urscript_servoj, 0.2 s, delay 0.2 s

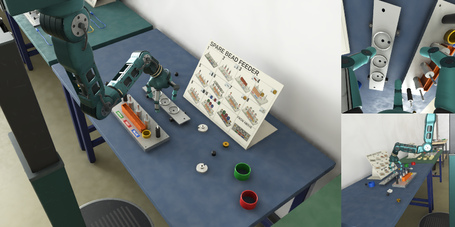R joints -22 1 104 -25 -74 -142, 430 95 91, 0 -1 -100, -96 27 0, 102, tips 0 -59 152, 51 29 152, -51 30 152. Torso joints 812. Base. Camera -162 -868 1078, 40 61 -69, 82 -57 -1
servoj([-0.3884, 0.0248, 1.8138, -0.4284, -1.2835, -2.4800])
rq_move(80)
set_thumb([0.000, -0.059, 0.152])
set_index([0.051, 0.029, 0.152])
set_middle([-0.051, 0.030, 0.152])
set_torso([0.812])
set_base([0.000, 0.000, 0.0000])

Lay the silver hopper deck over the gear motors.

servoj([-0.4195, 0.1221, 1.6434, -0.3164, -1.1383, -2.6533])
rq_move(78)
set_index([0.051, 0.030, 0.152])
set_middle([-0.051, 0.029, 0.152])
set_base([0.000, 0.000, -0.0003])
